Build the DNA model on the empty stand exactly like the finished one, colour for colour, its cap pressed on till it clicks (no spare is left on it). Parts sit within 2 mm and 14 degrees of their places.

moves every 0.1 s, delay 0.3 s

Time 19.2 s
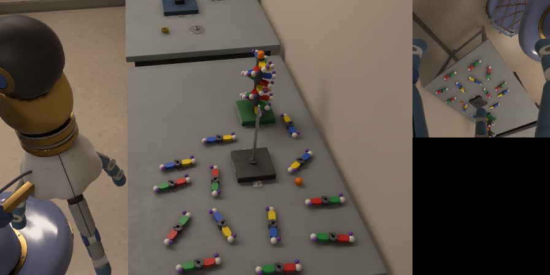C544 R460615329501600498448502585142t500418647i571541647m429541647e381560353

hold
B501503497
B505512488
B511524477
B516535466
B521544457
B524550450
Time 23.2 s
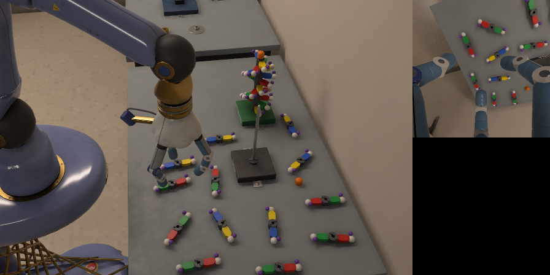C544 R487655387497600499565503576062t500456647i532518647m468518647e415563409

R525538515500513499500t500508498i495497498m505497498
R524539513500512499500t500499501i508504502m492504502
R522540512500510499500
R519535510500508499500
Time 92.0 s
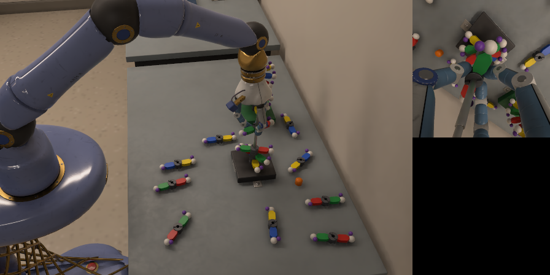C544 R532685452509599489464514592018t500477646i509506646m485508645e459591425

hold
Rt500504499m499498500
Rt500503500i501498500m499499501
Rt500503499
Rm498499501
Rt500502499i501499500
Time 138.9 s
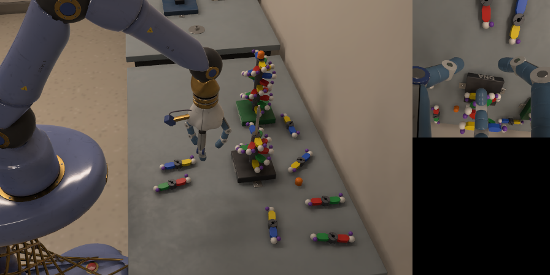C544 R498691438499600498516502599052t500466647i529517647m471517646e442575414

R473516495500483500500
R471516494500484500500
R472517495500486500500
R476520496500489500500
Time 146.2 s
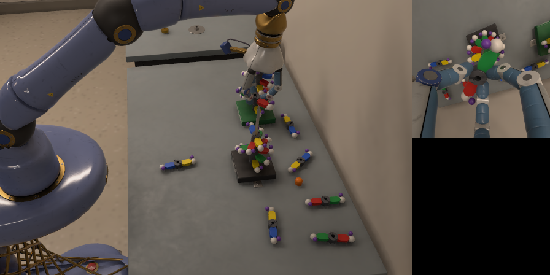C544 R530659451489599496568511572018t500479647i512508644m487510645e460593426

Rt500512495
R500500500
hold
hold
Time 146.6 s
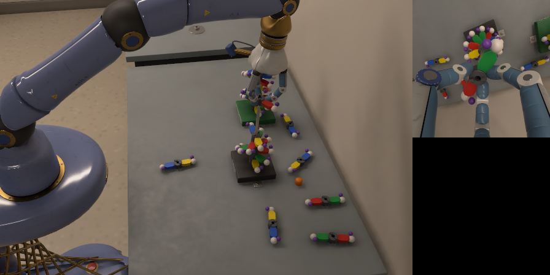C544 R532660451489599496568511572018t500479647i512509644m487510645e462596427

R500501500499501499500
R500502501498502499500
R500502501497503499500
R500503501496503498500
R500504500
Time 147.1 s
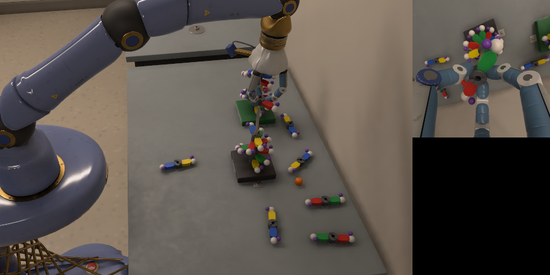C544 R533661451490599495569511572018t500479647i512509644m487510645e462596427

R500504500499501499500
R500505500
R499505501
R499505500
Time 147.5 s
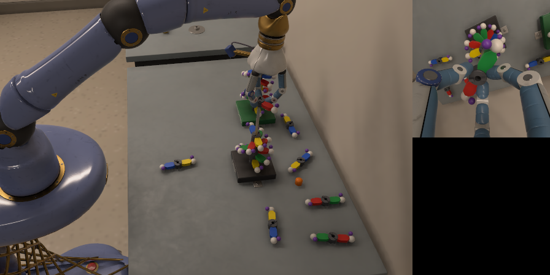C544 R533662452491599491571512569018t500479647i512509644m487510645e462596429

R500505500
hold
hold
hold
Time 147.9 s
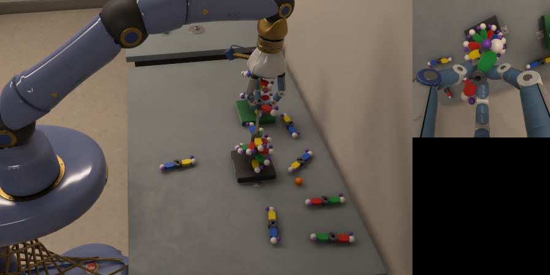C544 R532664452492599491572512568018t500479647i512509644m487510645e462596429

R500501499
R500502499500501500500
R500503499
R500503500
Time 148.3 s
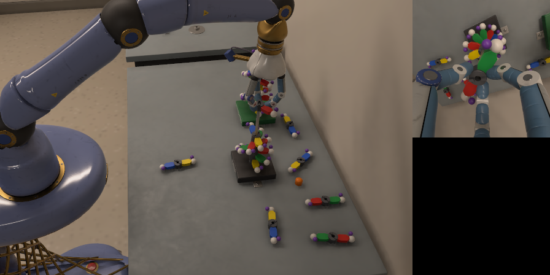C544 R532665452492599491572512568018t500479647i512509644m487510645e462596429

R500503500
R500504500t500513494m499493499
R501503500t500512495m498494500
R500502500i501494499
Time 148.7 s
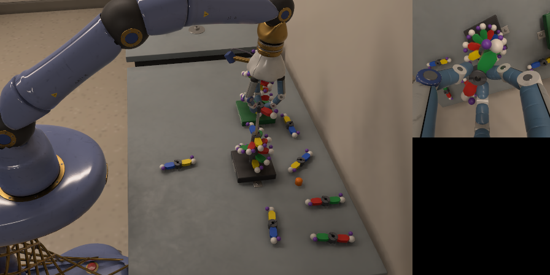C544 R532666452492599491572512568018t500479647i512509644m487510645e462596429

Rt500511495
Rt500512495
hold
hold
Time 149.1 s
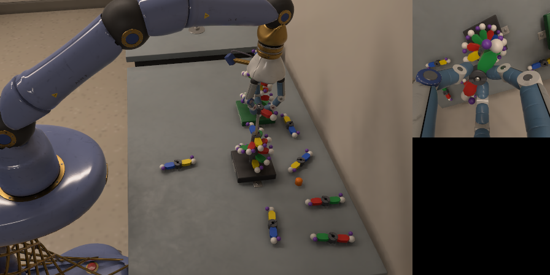C544 R533668452492599491572512568018t500479647i512509644m487510645e462596429

R500503500
R500507499
R500511499
R500513499500499500500
R500516500
R500518500
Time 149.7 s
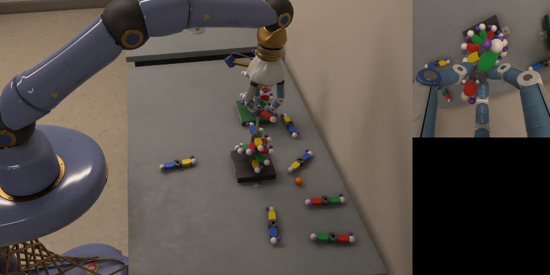C544 R532670452491599491572512568018t500479647i512509644m487510645e462596429

R500517500500500499500
R500515499
R500514499
R500513499500499500500
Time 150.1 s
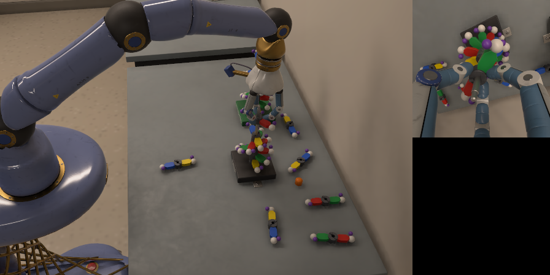C544 R533677452491599491572512568018t500479647i512509644m487510645e463598429

R500511499t500513494i500494499m500492498
R500510499t500514493i499493498m501491497
R500508499i497492497m502490496
R500506499m502490497
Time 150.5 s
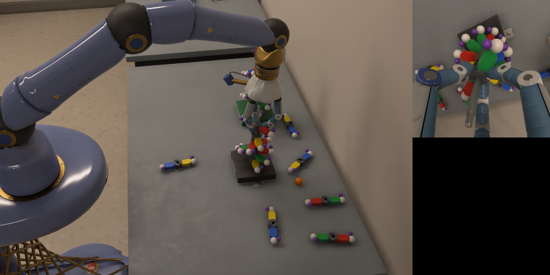C544 R533683452492599491571512569018t500479647i512509644m487510645e464599429

R500504499m501490498
R500503499i498492498
hold
hold
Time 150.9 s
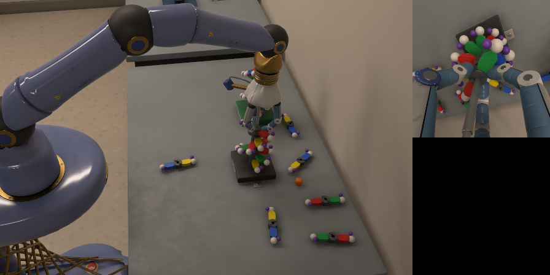C544 R533686451492599491571512569018t500480646i512509644m487510644e464600429

hold
Rt500511495i501494499m498493499
Rt500509497i503496500m496495500
Rt500507498i504497501m496496501
Rt500505499i503498501m497498501
Rt500502499i501499500m499499500
Rt500500499i500500499m499500500
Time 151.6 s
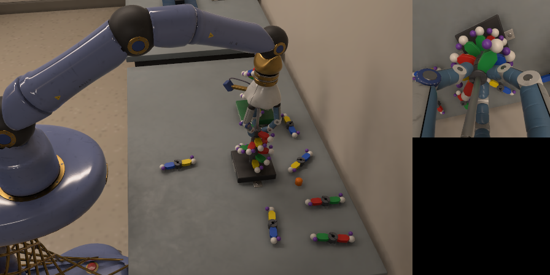C544 R533687451492599491571512569019t500479647i512509644m487510645e465600429

Rt500499499i501500500
Rt500498499i502500500m497500500
Rt500498500i503500500m496501500
Rt500495500i507503501m492503501
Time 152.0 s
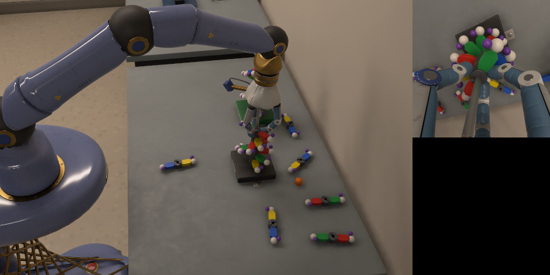C544 R533687451492599491571512569020t500478647i513510644m488511645e465600429

Rt500494500i512504501m487504501
Ri514505502m486503501
Ri510503502m491501501
Ri503501501m498500501
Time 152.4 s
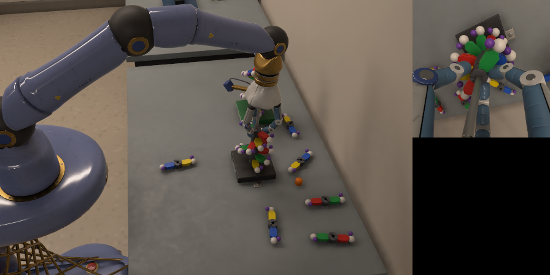C544 R533687451492599491571512569026t500475647i515511644m485513645e465600429

hold
Ri498499500
Rm501500500
hold
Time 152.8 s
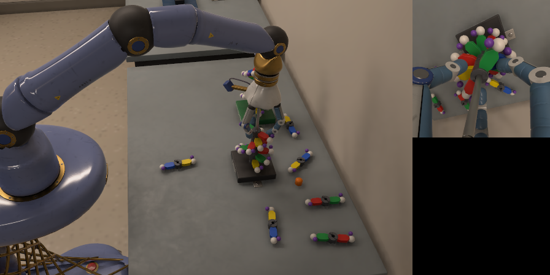C544 R533687451492599491571512569045t500471646i527515646m473515647e465600429

R500499500
R500495501
R500489501
R497484498
R493483494
R484488486501500499500
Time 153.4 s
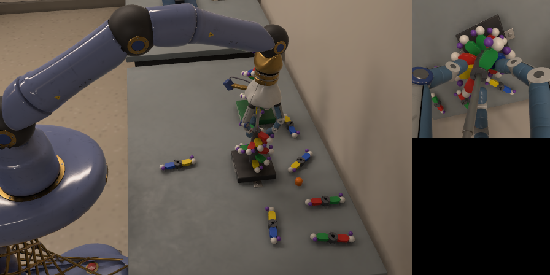C544 R533685451492599491571512569043t500471646i526515646m474515647e464600429

R475493479502500499500
R468496472503500499500e474466475
R470498467503501498500
R486503464502505498500
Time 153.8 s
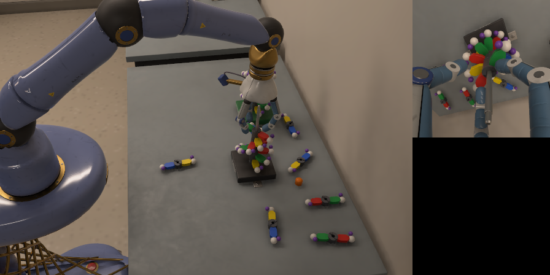C544 R528680447494599492571510569043t500471646i526515646m474515647e460593427

R504508464502510499500t500496500i503502500m498501500
R516513467502514499500t500495500i504502500m497502500
R518515469501517499500
R518516472501518499500i502501500
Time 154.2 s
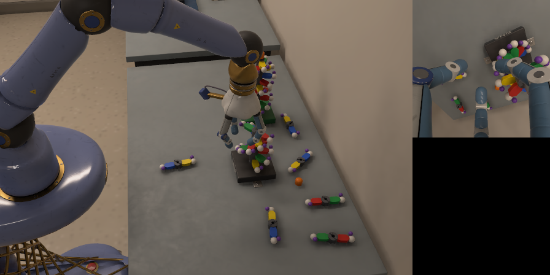C544 R519680433497600496575505566044t500470646i526515646m474515647e451581417

R518517473501519499500
R518518475500519499500
R518519475500518499500
R518521473500518499500
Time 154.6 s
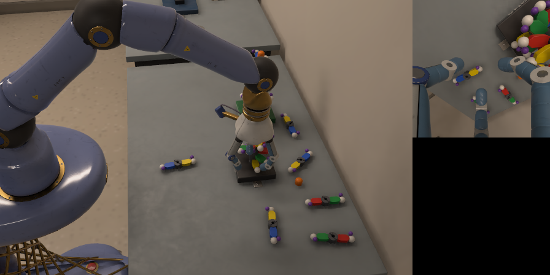C544 R527687421497600499589503545052t500466646i529517646m471517647e455586412

R519524472500518499500
R519525474500517500500
R517525477500515500500
R512526482499512499500
